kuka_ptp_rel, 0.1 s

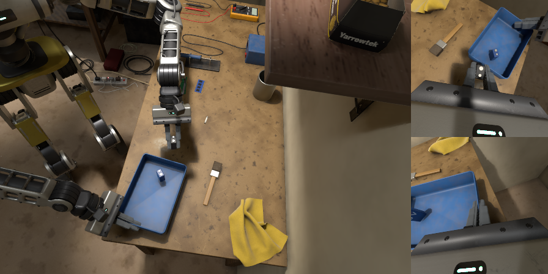R joints 71 9 -97 51 -119 21 -156, 668 27 30, 63 47 -62, 59 -81 0, 3. L joints 51 59 -57 101 67 -52 7, 545 248 101, 55 -33 -77, -51 -86 0, 17. Torso joints 379. Camera 861 50 820, -34 36 -87, 61 79 9

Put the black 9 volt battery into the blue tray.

R: GRIP(0.0)
L: PTP_REL {A1 1.46, A2 -3.48, A3 -0.34, A4 -3.52, A5 2.17, A6 -0.90, A7 -5.20}
L: GRIP(0.0)
